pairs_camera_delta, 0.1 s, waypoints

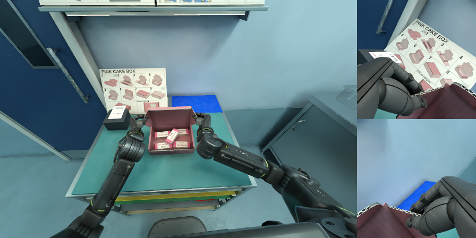R 80 -19 576, -56 -34 75, 81 -42 41, 0, tips 12 33 104, 17 42 105, 1 43 104, -11 43 102, -23 41 92. L -156 -8 567, 47 -38 80, 87 35 -34, 0, tips 13 -34 104, 18 -43 105, 7 -44 104, -10 -43 102, -23 -40 91. Base. Head -5 46. Camera 1451, 0 -69 -72

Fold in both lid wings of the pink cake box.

R: position x=+3 y=+0 z=+1 rotation rx=+0.4 ry=+0.4 rz=+1.6 thumb thumb_x=+7 thumb_y=+38 thumb_z=-25 index index_x=-2 index_y=-21 index_z=-11 middle middle_x=+3 middle_y=-9 middle_z=-5 ring ring_x=+2 ring_y=-5 ring_z=-2 little little_x=+0 little_y=-1 little_z=+0 | L: position x=+4 y=-1 z=+1 rotation rx=+0.3 ry=+0.9 rz=+0.1 grip=+1 thumb thumb_x=+6 thumb_y=-39 thumb_z=-26 index index_x=-2 index_y=+20 index_z=-12 middle middle_x=-3 middle_y=+12 middle_z=-6 ring ring_x=+1 ring_y=+6 ring_z=-2 little little_x=+2 little_y=+1 little_z=+0 | base forward=+0 left=+0 turn_left=+0.0 | head pan=-0.2 tilt=-0.1
